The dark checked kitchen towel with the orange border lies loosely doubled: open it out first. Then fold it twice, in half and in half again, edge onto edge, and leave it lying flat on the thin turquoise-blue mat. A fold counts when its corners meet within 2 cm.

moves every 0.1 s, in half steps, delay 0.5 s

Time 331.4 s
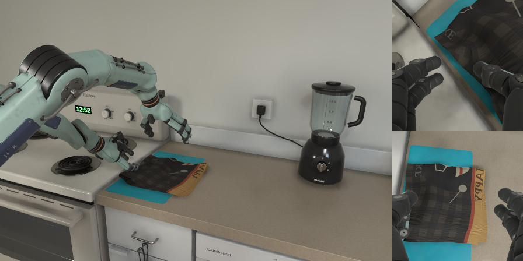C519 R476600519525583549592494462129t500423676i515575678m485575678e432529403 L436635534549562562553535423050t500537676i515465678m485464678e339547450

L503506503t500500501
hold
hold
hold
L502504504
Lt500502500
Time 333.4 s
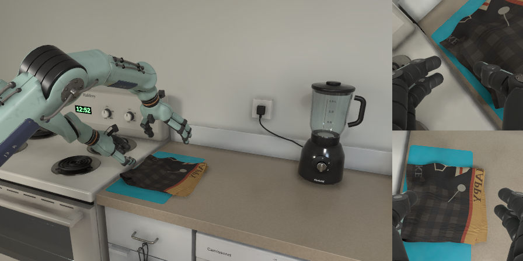C519 R476600519525583549592494462129t500423676i515575678m485575678e432529403 L434624528551559563553536423050t500537677i515465678m485464678e337537442

L494504462504502496500
L487510445507504490500
L487520431509506487500
L490532434511508485500
L494544441512508487500
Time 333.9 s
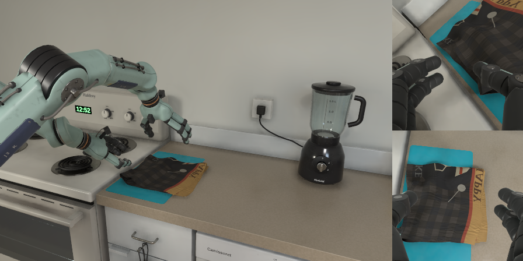C519 R476600519525583549592494462129t500423676i515575678m485575678e432529403 L432623519554555564553536423050t500537677i515465678m485464678e332532442

L498544452511508488500
L498534466507506490500
L499518486
L499508499501500499500
hold
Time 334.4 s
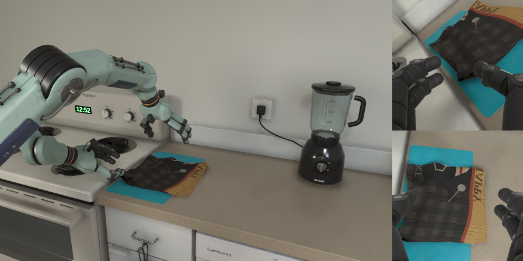C519 R476600519525583549592494462129t500423676i515575678m485575678e432529403 L429628503563543565553538424050t500537677i515465678m485464678e328532447

L500504503
hold
hold
hold
L500504503
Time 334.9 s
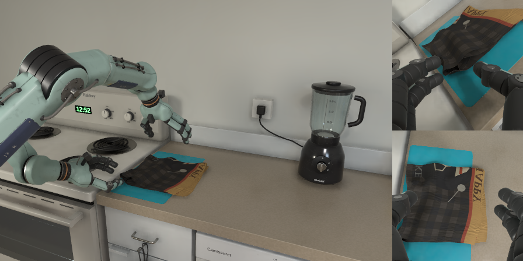C519 R476600519525583549592494462129t500423676i515575678m485575678e432529403 L429632499566538565553538424050t500537677i515465678m485464678e330535449

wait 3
R512520487501500499500 L503508508
R524536468500502497500 L506512514
R534550450501504496500 L508516521
R536554446501504496500 L510516522
R537558442501504496500 L510518522
R538558443501502496500 L511518521
R540560441501502496500 L510514522
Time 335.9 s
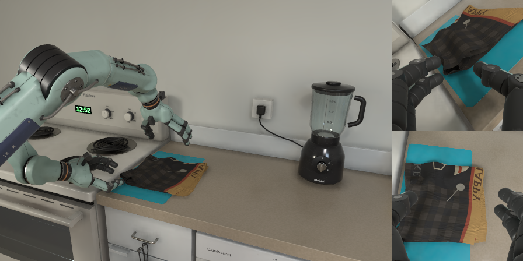C519 R479604515527583549592493462129t500423676i515575678m485575678e433528400 L429633500566538565553538424050t500537677i515465678m485464678e330536450

R538558443503502494500 L507510519
R537558442503504494500 L505506518
R535558443501504496500 L505504515
R532556450501504496500 L505504513
R526554462 L506502511
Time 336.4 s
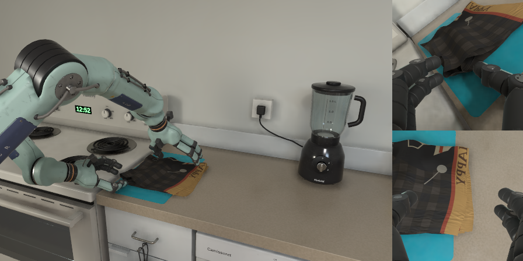C519 R488618500532581550591490459129t500423676i515575678m485575678e436526392 L432636505566538565553538424050t500537677i515465678m485464678e332541452

R513546480 L505502513
R507536493 L505504513
R501528501 L503504511
R501522501 L503504511
R501514501
